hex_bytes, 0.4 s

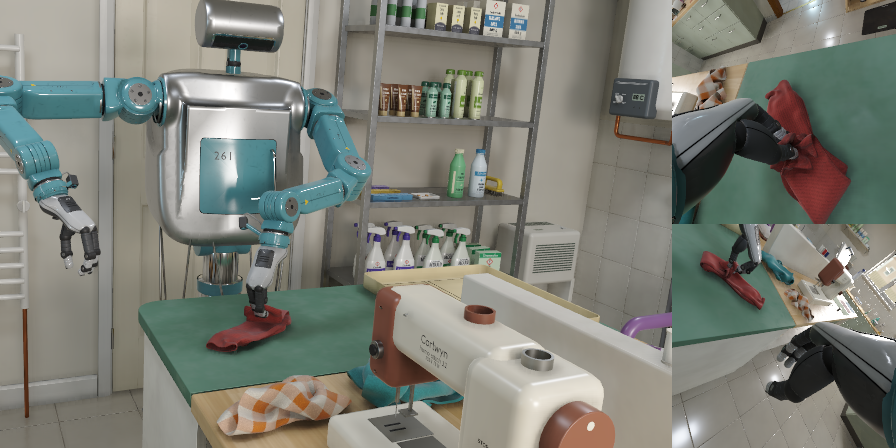R -478 415 1347, 0 100 0, 84 0 -53, 35, tips 15 22 124, 21 72 126, 4 72 126. L -120 510 1428, 7 96 29, 21 -29 93, 0, tips 16 -38 126, 22 -52 126, 5 -52 125. Base. Camera 1417, 2 21 98, 100 -7 0

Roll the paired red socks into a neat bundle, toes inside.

800800800800800800A1A8008008008008008008008008008027D18197D9801815FFF800800800800800800800800800800800800
